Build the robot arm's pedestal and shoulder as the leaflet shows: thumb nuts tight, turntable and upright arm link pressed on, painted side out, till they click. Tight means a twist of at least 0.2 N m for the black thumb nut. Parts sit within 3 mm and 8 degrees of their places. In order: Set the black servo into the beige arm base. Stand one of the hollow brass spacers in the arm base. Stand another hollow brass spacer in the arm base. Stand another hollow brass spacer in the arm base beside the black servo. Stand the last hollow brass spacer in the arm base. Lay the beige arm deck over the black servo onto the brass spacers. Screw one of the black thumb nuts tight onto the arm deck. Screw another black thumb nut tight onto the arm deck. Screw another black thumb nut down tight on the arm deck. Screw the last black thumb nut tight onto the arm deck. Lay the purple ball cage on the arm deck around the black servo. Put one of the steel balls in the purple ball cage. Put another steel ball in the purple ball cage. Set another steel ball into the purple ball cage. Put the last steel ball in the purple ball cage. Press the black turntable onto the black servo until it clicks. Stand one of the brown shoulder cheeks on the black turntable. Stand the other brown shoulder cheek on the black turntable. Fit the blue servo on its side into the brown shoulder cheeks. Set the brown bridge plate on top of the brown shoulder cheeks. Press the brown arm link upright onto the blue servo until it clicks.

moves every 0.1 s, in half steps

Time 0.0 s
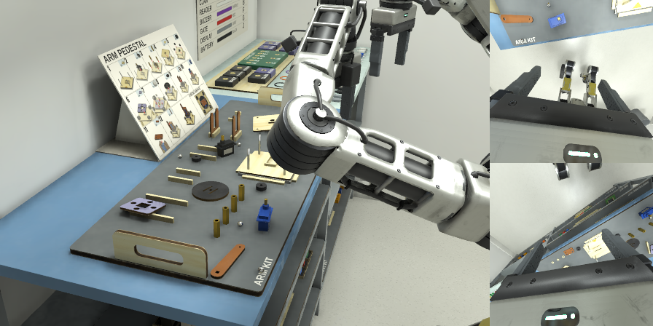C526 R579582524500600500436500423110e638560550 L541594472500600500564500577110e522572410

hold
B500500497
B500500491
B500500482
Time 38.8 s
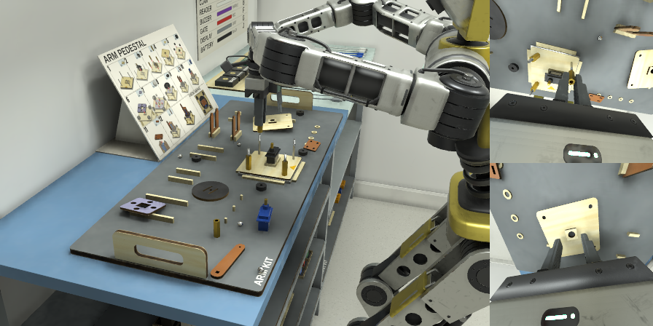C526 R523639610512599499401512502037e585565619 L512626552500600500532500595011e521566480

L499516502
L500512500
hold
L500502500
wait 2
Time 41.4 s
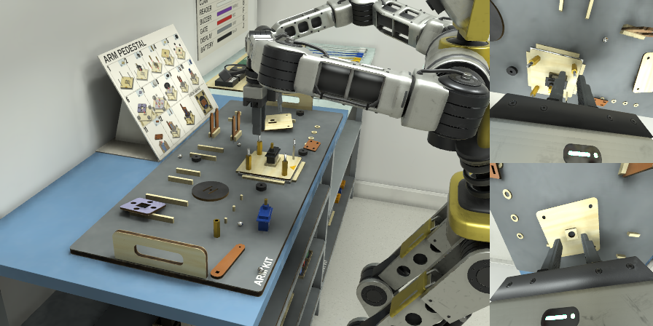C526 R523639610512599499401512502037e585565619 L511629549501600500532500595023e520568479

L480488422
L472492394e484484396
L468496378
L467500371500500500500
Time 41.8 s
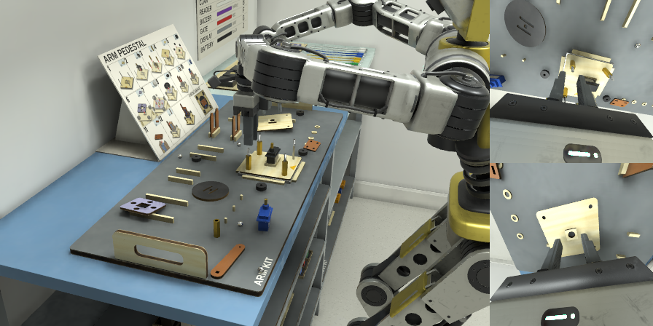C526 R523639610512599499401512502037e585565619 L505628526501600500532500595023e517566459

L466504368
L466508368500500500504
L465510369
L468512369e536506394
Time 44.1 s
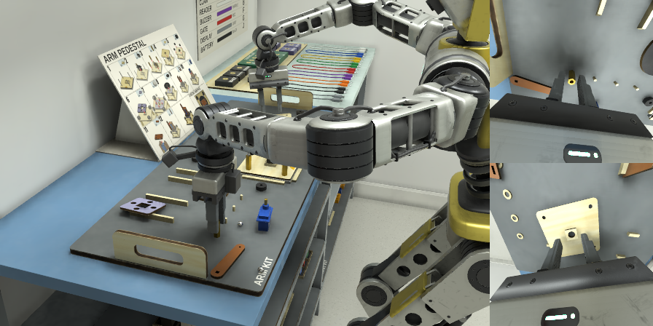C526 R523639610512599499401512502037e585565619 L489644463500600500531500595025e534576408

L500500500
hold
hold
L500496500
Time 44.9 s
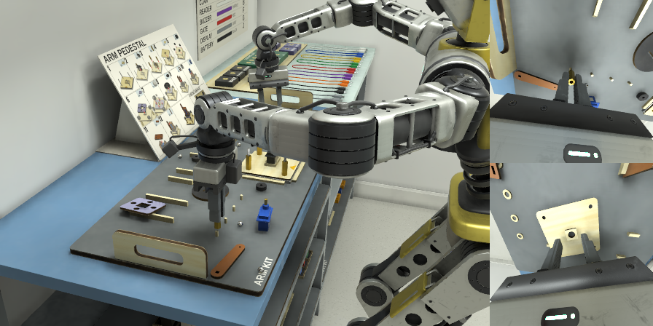C526 R523639610512599499401512502037e585565619 L490638464500600500530500595011e534573408

L518458537e490482515
L534458564
L549462587
L557464602500502500500
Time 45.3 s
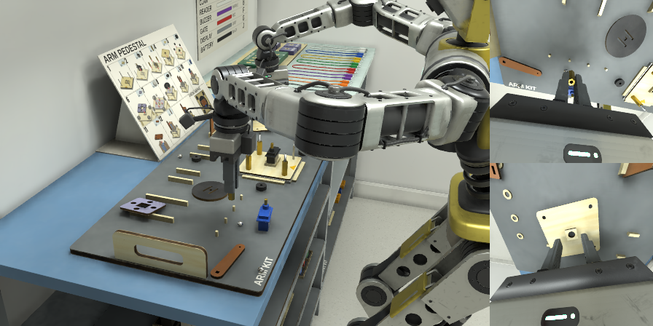C526 R523639610512599499401512502037e585565619 L496630476500600500530500595011e530570413

L559472609
L559476612
L562482612e464474588
L562486612
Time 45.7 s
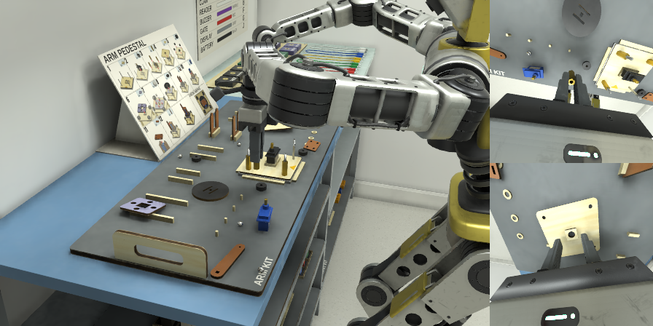C526 R523639610512599499401512502037e585565619 L511624503500600500531501595011e522565429

L561488613
L561492613
L562494612
L560496610500502500500e498486615
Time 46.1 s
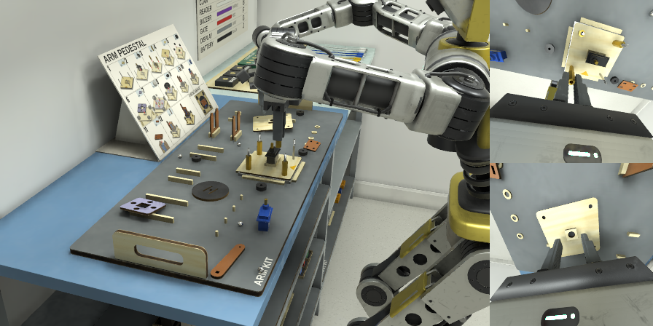C526 R523639610512599499401512502037e585565619 L524623527500600500531500595011e518562452

L556502604
L549508590
L534510564
L520510538
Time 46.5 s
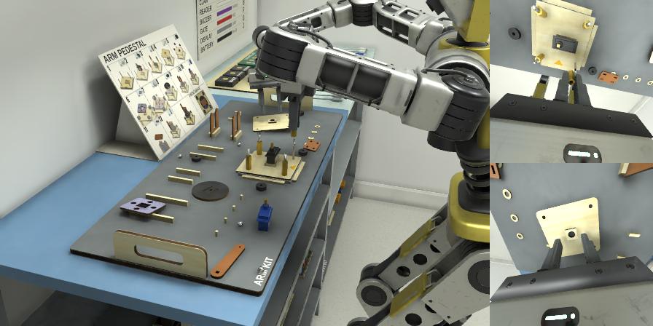C526 R523639610512599499401512502037e585565619 L533624544500600499532501595011e520561473

L507506517
L502502504
hold
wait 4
L500506500
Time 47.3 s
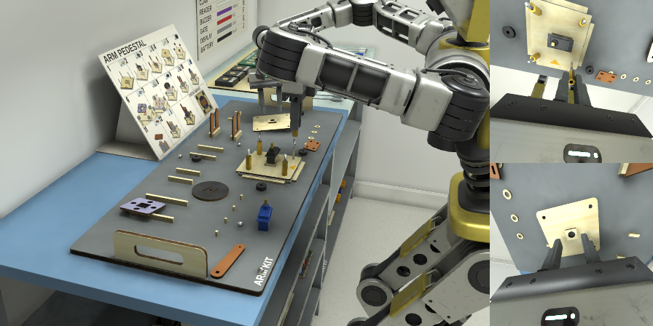C526 R523639610512599499401512502037e585565619 L533625545500600500532500595011e520562475

L500514500500500497500
L502516501
L500512500
L500506500
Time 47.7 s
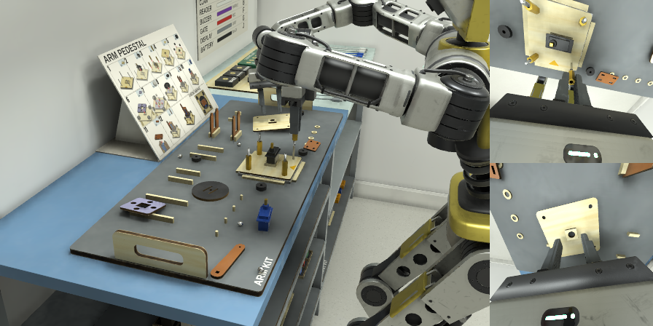C526 R523639610512599499401512502037e585565619 L533628545501600500532500595011e520563475

hold
hold
L500516500
L500532500
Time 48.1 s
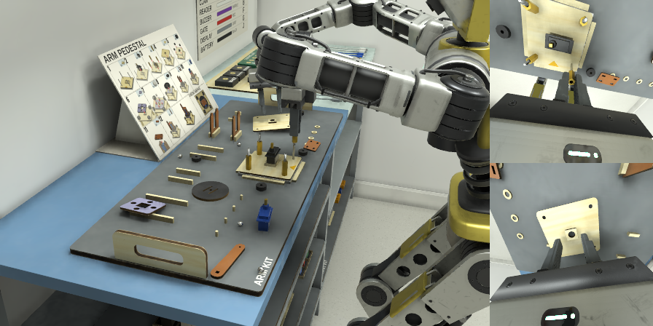C526 R523639610512599499401512502037e585565619 L533630545501600500532500595011e520564475

L500548500
L500552500
L500546500
R500502500 L500530500
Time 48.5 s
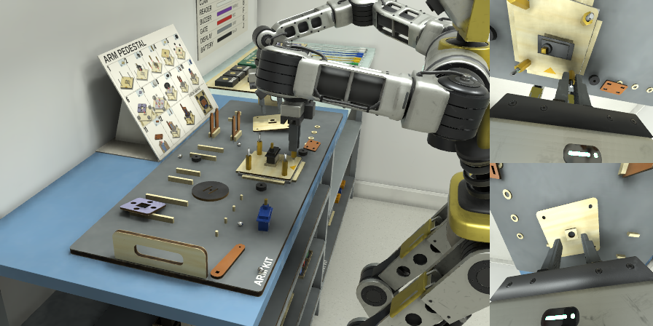C526 R523639610512599499401512502037e585565619 L533639545501600499532500595011e519570476

R501512498 L500514500
R503524497 L500504500500500500515
R503532497 L500500500500500500512
R503530500
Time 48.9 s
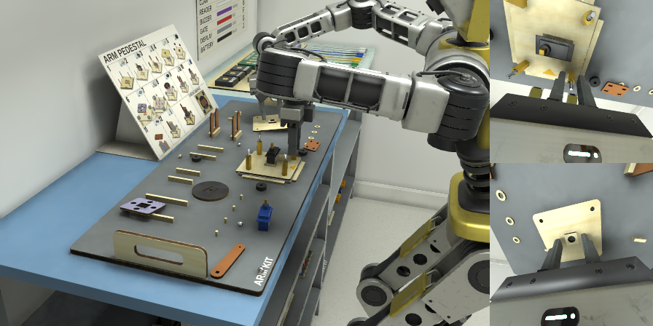C526 R523643609512599499401512502037e585567619 L533641545501600500532500595023e519571476

R502518501
R501506498500502500473 L500498500
L500484500
R500500500 L500468500
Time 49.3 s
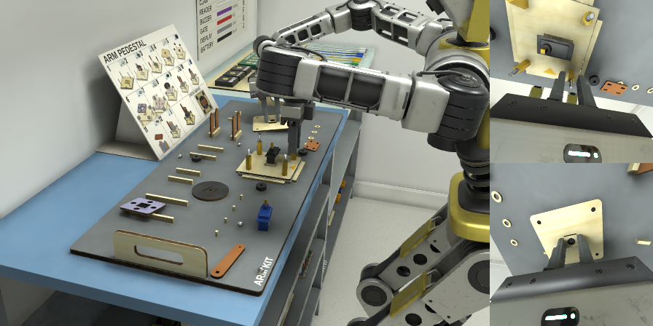C526 R523646609512599499401512503023e584568619 L533638545501600500532500595023e519570476

L500454500
R500498500 L498448496e504466493
R500488497 L491456479500496500500
R499476492 L482470460500488500503
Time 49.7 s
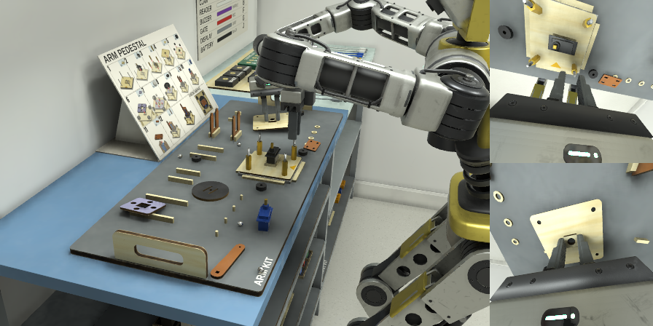C526 R523644609512599499401512503023e585567619 L532629542501600500529500596024e519564473

R498460472500502503500 L468480433500472500500
R498446448500504503500 L458484414499456502500
R496442419502508504500e492458482 L455486403499444502500
R494446397502514504500e482454472 L454490400500440500505
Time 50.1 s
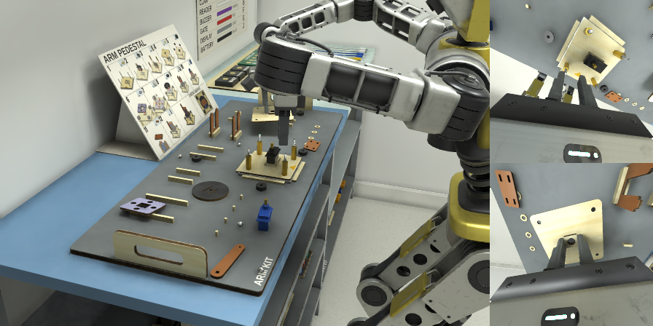C526 R523633596509600500401509507023e585561618 L524626524500600500496500600031e518561455

R493454383502516504500 L453494398500440500500
R494460378500516506500 L453496398500440500500
R493468377500516506500 L453500398497440500500
R493474377500516506500 L454502400497440500505e530502410
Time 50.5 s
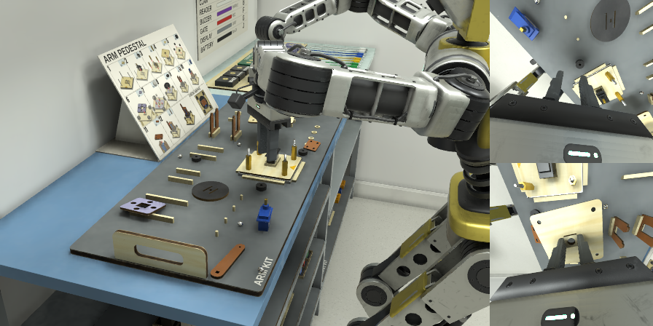C526 R521625570505600500402505519023e578554609 L514625502500600500453500588036e521562433

R492482374502516507500 L453504401500440500500
R494490376501516508500 L453504401500442500500
R493502386499514507500e463486433 L456508404499448502500
R494514403499510504500e466494436 L460512415499456502500
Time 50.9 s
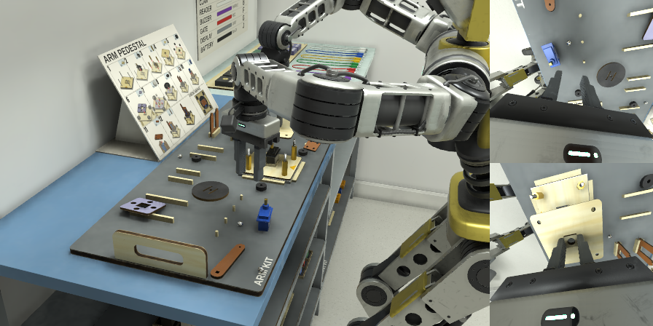C526 R520624545501600500405500530023e570550595 L504627481500600500422500562036e529565416

R497520434499506502500 L470514437500472500500
R497522463 L480514459498488499505
R500514487 L490508481
R500506497 L498502496499500502497
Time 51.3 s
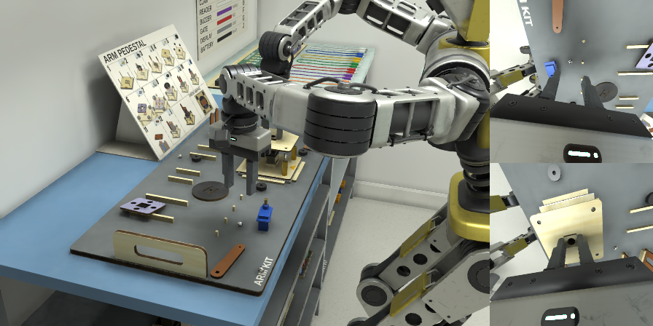C526 R519628538500600500405500531023e566551588 L500629474500600500416500555041e533567410

hold
L500500500
hold
L500500500
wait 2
R500508500
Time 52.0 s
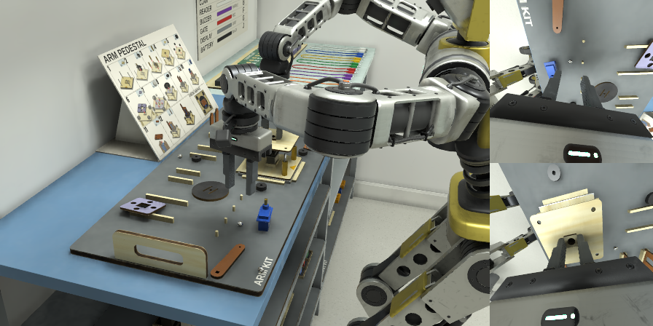C526 R519628538500600500405500531023e566551589 L500629474500600500416500555038e533567410

R500516500
R500518500
R500514500
hold
